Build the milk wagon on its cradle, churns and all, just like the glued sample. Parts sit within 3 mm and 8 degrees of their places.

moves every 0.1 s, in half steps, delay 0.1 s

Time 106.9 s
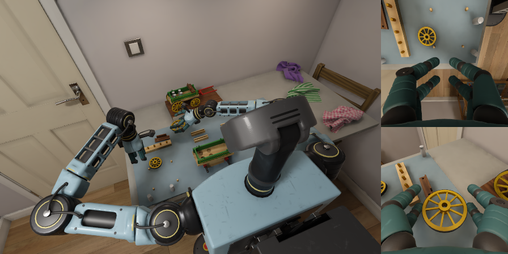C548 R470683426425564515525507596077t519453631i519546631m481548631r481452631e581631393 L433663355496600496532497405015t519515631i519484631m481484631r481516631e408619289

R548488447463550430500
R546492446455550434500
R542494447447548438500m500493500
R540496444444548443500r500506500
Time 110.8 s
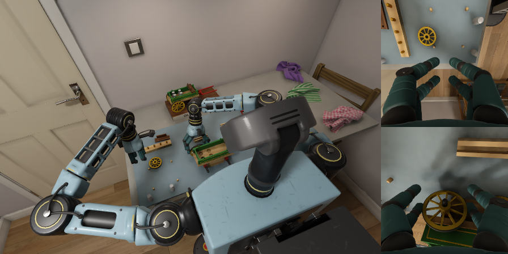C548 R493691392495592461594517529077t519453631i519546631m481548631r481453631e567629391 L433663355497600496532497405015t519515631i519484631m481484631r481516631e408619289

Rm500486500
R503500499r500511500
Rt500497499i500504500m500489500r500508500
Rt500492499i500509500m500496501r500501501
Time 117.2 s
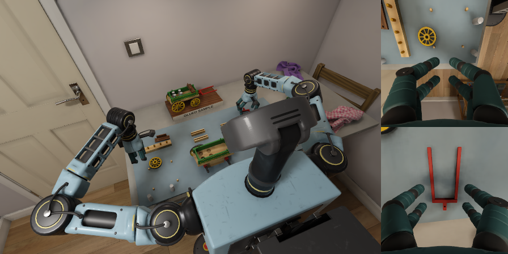C548 R566694458501600502401501484066t519459631i519541631m481541631r481458631e601621392 L433663355496600496532497405015t519515631i519484631m481484631r481516631e408619289

R499522502
hold
R499506497
hold
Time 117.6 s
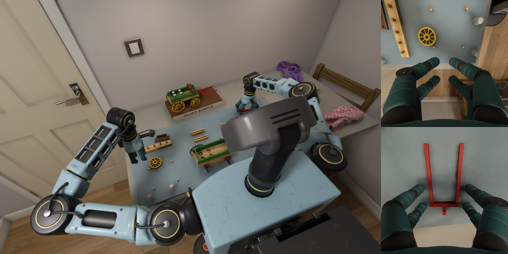C548 R566698459501600502401501484066t519459631i519541631m481541631r481458631e599624392 L433663355496600496532497405015t519515631i519484631m481484631r481516631e408619289

hold
hold
R503500497t500504500i500495500m500495500r500505500
hold
Rt500505500i500495500m500495500r500505500
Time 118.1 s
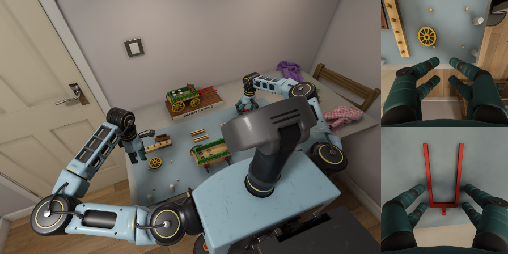C548 R566698459501600502401501484061t519461631i519538631m481538631r481461631e600624392 L433663355496600496532497405015t519515631i519484631m481484631r481516631e408619289

R503500497t500505500i500495500m500495500r500505500
Rt500505500r500505500
Rt500502500i500496500m500496500
Rt500502500i500496500m500496500r500504500
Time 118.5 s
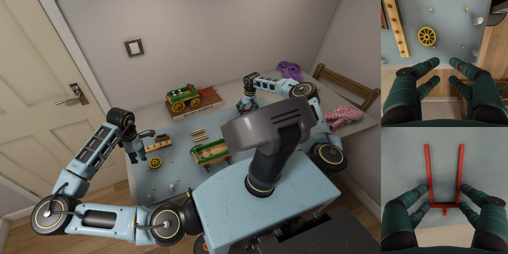C548 R567698459501600502401501484053t519465631i519534631m481534631r481466631e600624392 L433663355496600496532497405015t519515631i519484631m481484631r481516631e408619289

R501500498t500503500m500496500
R501494498i500496499
R501486498
R498480495r500504499
R494480487t500501499i500499500r500503499
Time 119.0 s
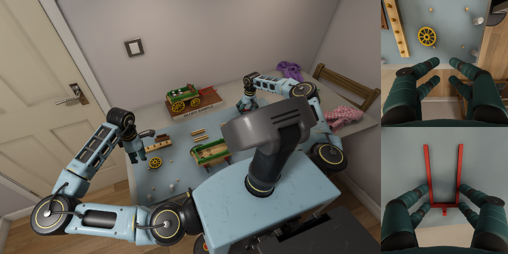C548 R566697459501600502401501484048t519467631i519531631m481533631r481466631e600623392 L433663355496600496532497405015t519515631i519484631m481484631r481516631e408619289

R486486472
R476492458t500499500m500498500r500502500e526492492
R471496448i500502500m500499499r500501500e526488492
R470498445e521490495
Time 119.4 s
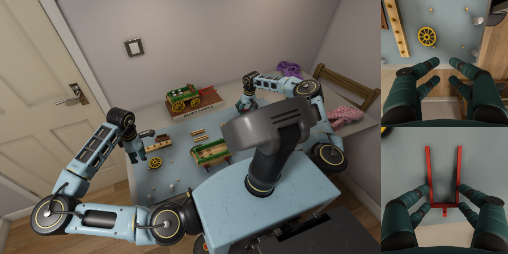C548 R563695454501600503401501484047t519467631i519531631m481534631r481466631e605620391 L433663355497600496532497405015t519515631i519484631m481484631r481516631e408619289

R468498445
R468500447m500499500
R468500447r500502500
R470498445m500498500
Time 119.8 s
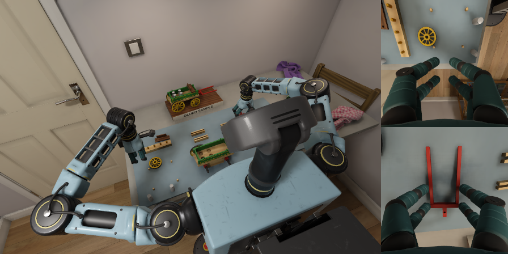C548 R558695446501600503401501484049t519467631i519532631m481534631r481466631e607618390 L433663355497600496532497405015t519515631i519484631m481484631r481516631e408619289

R470500445
R470498447r500502500
R470500447
R470500447m500497500r500503500
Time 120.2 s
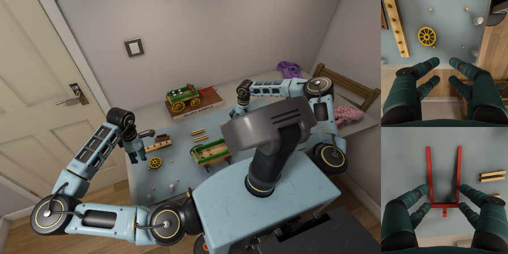C548 R553695437501600503401501484049t519467631i519532631m481534631r481466631e609616389 L433663355496600496532497405015t519515631i519484631m481484631r481516631e408619289

R470500447
R468500445
R468500445
R468500445m500497500
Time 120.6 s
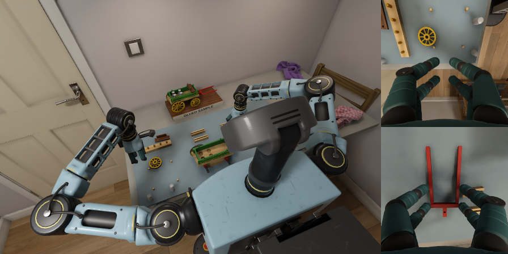C548 R547695428501600503401501484049t519467631i519532631m481534631r481466631e609615389 L433663355496600496532497405015t519515631i519484631m481484631r481516631e408619289

R468500447
R471500450m500496500r500503500
R479504463
R489508477
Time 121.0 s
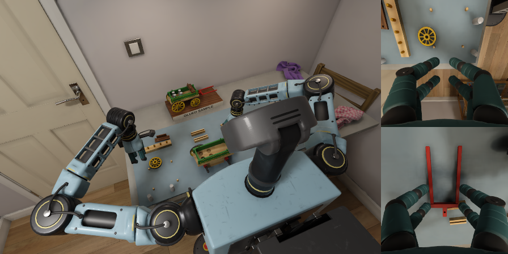C548 R541695418501600503401501484049t519467631i519532631m481533631r481466631e607613389 L433663355496600496532497405015t519515631i519484631m481484631r481516631e408619289

R496508488r500504500
hold
hold
hold
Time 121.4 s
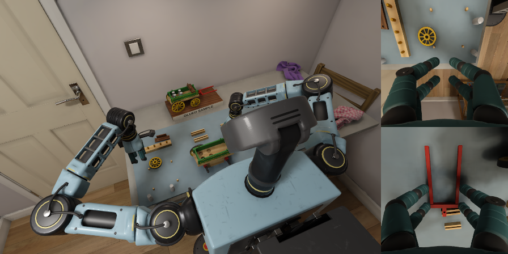C548 R540697416501600502401501484049t519467631i519532631m481533631r481466631e607614389 L433663355496600496532497405015t519515631i519484631m481484631r481516631e408619289

Rt500494500i500507500m500503500r500498500
Rt500492500i500509500m500507500r500494500
Rm500508500r500493500
hold
hold
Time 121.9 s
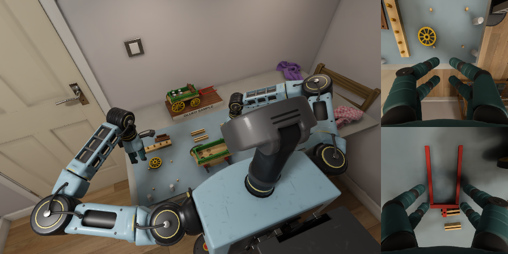C548 R540697416501600502401501484065t519459631i519540631m481539631r481461631e607614389 L433663355497600496532497405015t519515631i519484631m481484631r481516631e408619289

hold
R501500498502500501500
R503502499510500501500
R503506499520500503500
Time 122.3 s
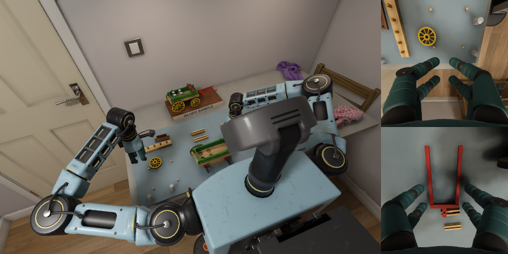C548 R540697416500600504401501484066t519459631i519541631m481541631r481459631e607614389 L433663355497600496532497405015t519515631i519484631m481484631r481516631e408619289

R503504499518500504500
R501502498
hold
hold
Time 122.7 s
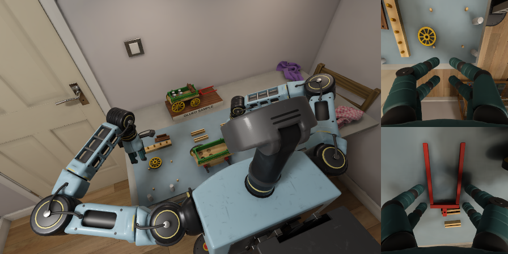C548 R540698416499599512401501484066t519459631i519541631m481541631r481459631e608613388 L433663355497600496532497405015t519515631i519484631m481484631r481516631e408619289

hold
hold
R501500496t500510500i500494501m500490500r500510500
hold
Rt500505500i500495500m500495500r500505500
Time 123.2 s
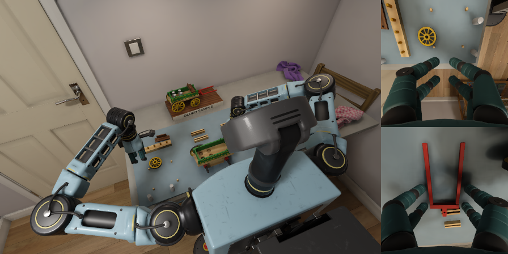C548 R540698416499599511401501484055t519466631i519537631m481535631r481465632e608613388 L433663355496600496532497405015t519515631i519484631m481484631r481516631e408619289

Rt500503500i500495500m500496500r500504500
Ri500495500m500500499r500501500
Rt500504499i500495499m500495499r500506499
Rt500508498i500489498m500487498r500513497
Rt500512497i500482496m500480496r500520495
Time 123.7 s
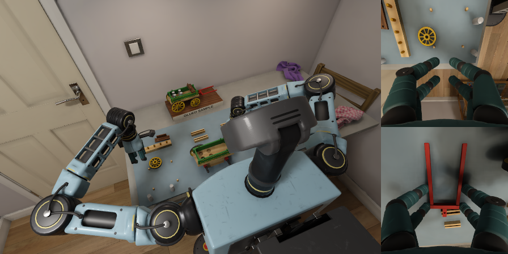C548 R540698416499599511401501484050t519468631i519535631m481534631r481467631e608613389 L433663355496600496532497405015t519515631i519484631m481484631r481516631e408619289

R503490497t500512498i500481497m500480496
R503480497i500481496
R503468497e502482494
R503464499
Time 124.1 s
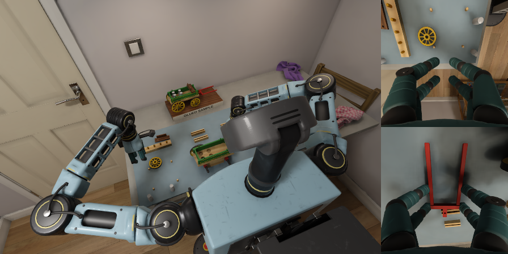C548 R540696415499599511401500484048t519469631i519534631m481533631r481468631e609612388 L433663355497600496532497405015t519515631i519484631m481484631r481516631e408619289

R503472499
hold
hold
hold
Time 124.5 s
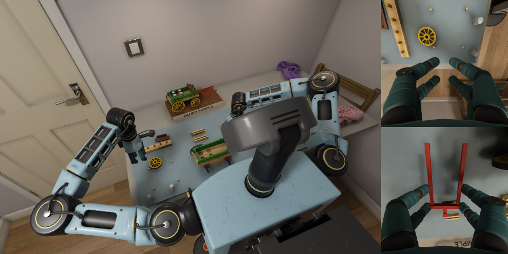C548 R540692415499599511401500484048t519469631i519534631m481533631r481468631e609610387 L433663355496600496532497405015t519515631i519484631m481484631r481516631e408619289

hold
hold
R508494488500488500500
R514490477500472500500
R519488469498450499500
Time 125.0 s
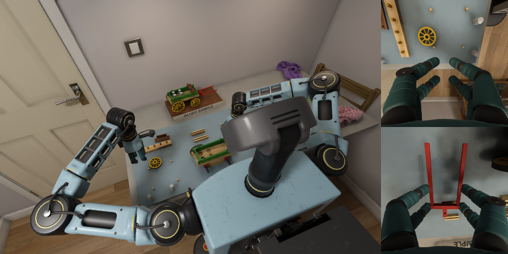C548 R541691414498599511402501478048t519469631i519534631m481533631r481468631e611609386 L433663355497600496532497405015t519515631i519484631m481484631r481516631e408619289

R522488465496430499500
R522488465495416496500
R520488467497410497500
R520486467497410497500e525500488
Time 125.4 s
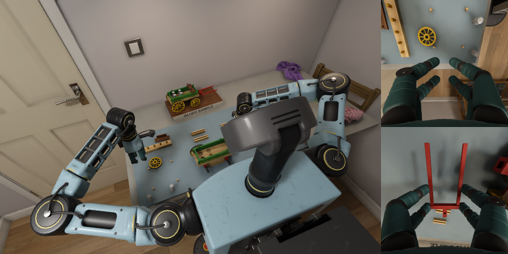C548 R545689407495600508423501437048t519469631i519534631m481533631r481468631e617610384 L433663355497600496532497405015t519515631i519484631m481484631r481516631e408619289

R521486465497410497500e524498487
R521486463497410497500
R519488462498410495500
R519490462498410495500
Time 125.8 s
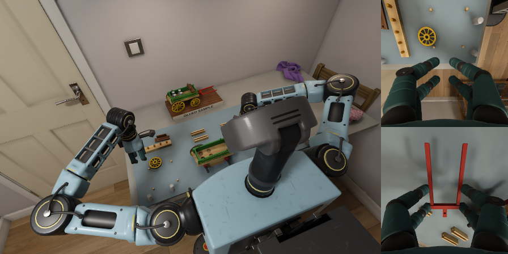C548 R548687401494600503467501406048t519469631i519534631m481533631r481468631e622611382 L433663355497600496532497405015t519515631i519484631m481484631r481516631e408619289

R519492462498412495500
R519492462499416496500
R517494462499424496500e511498491
R507502468501446496500
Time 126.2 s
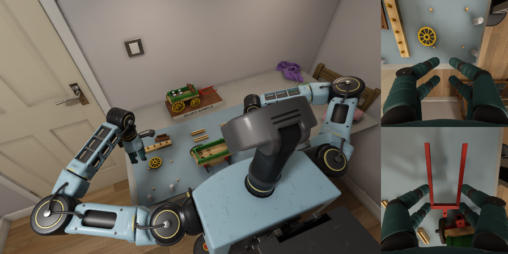C548 R552685394496600500518501402048t519469631i519534631m481533631r481468631e625611380 L433663355497600496532497405015t519515631i519484631m481484631r481516631e408619289

R495510477501468498500
R484512484
R481510487
R486504493
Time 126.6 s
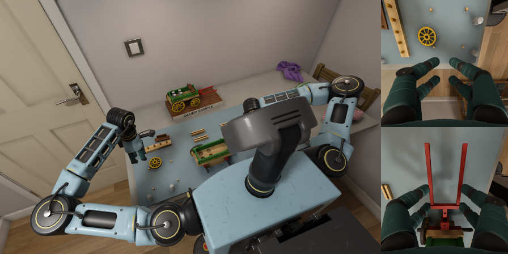C548 R550687391497600500531501405048t519469631i519534631m481533631r481468631e623611381 L433663355496600496532497405015t519515631i519484631m481484631r481516631e408619289

R493502496
hold
hold
hold
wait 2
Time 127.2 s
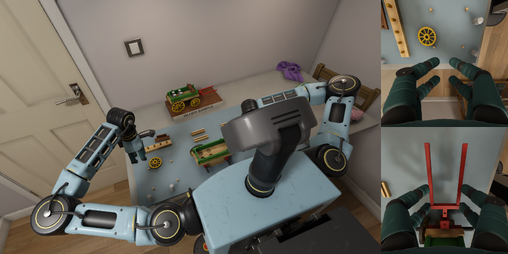C548 R549687391497600500531501405048t519469631i519534631m481533631r481468631e622611382 L433663355496600496532497405015t519515631i519484631m481484631r481516631e408619289

R502500501
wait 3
R499498497500498500500
R496496494
R490496492
R486496491
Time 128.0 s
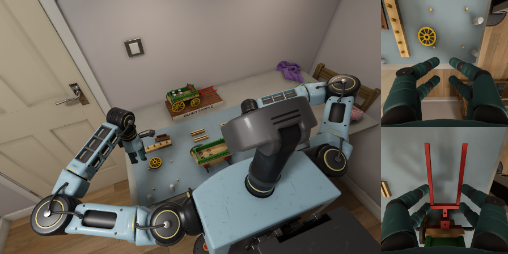C548 R549687391497600500532501405048t519469631i519534631m481533631r481468631e621611382 L433663355496600496532497405015t519515631i519484631m481484631r481516631e408619289

R489498494
hold
R499500497500500500500
hold
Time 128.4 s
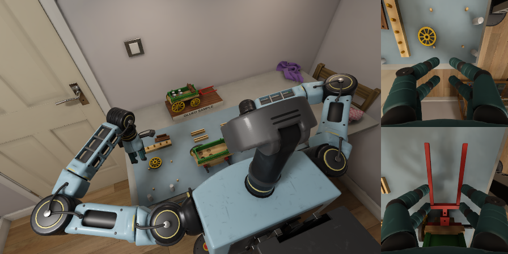C548 R547687390497600500532501405048t519469631i519534631m481533631r481468631e620610383 L433663355496600496532497405015t519515631i519484631m481484631r481516631e408619289

hold
R491498495
R482498492
R478498490
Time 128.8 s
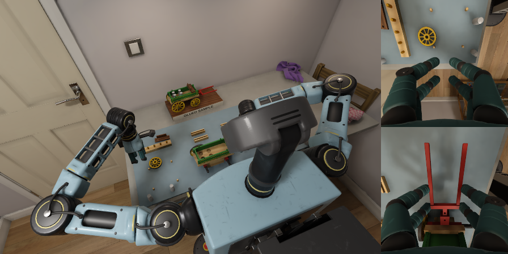C548 R546687389497600500532501405048t519469631i519534631m481533631r481468631e619610383 L433663355496600496532497405015t519515631i519484631m481484631r481516631e408619289

R482498492
R489498494
hold
hold
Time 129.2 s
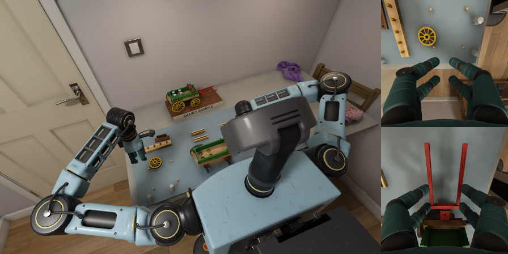C548 R543687388497600500532501405048t519469631i519534631m481533631r481468631e616609385 L433663355496600496532497405015t519515631i519484631m481484631r481516631e408619289

hold
Rt500506499i500491498m500490498r500509498
Rt500499500i500501500m500499500r500499500
Rt500498500i500502500m500502500r500498500
Rt500496500i500504500m500504500r500496500
Rt500492500i500507500m500507500r500493500
Ri500505500
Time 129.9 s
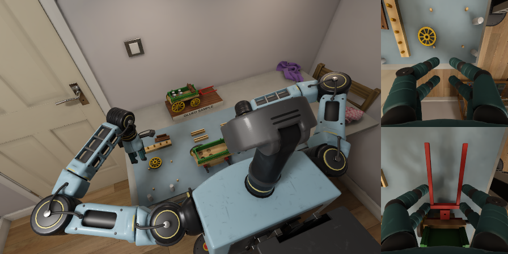C548 R543687388497600500532501405055t519466631i519537631m481536631r481465631e616609385 L433663355496600496532497405015t519515631i519484631m481484631r481516631e408619289

Rt500496500i500502500m500503500r500496500
R501500498
hold
R501498498
R501490498
R500476500
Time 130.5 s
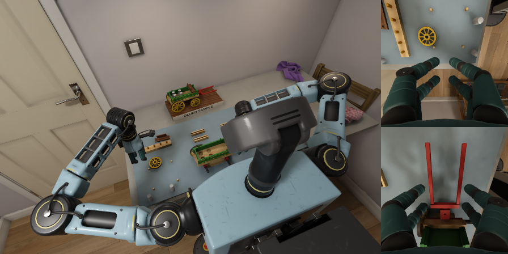C548 R543687388497600500532501405064t519460631i519541631m481540631r481460631e616609385 L433663355496600496532497405015t519515631i519484631m481484631r481516631e408619289

R502464501
R503456499
R503460497
hold
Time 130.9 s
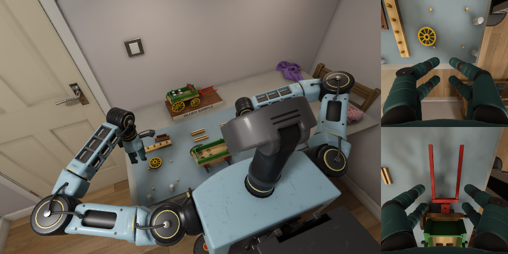C548 R543681388497600500532501405064t519460631i519541631m481540631r481460631e617607383 L433663355497600496532497405015t519515631i519484631m481484631r481516631e408619289

hold
hold
hold
R513492506 L510506514t500503500i500497500m500497500r500503500
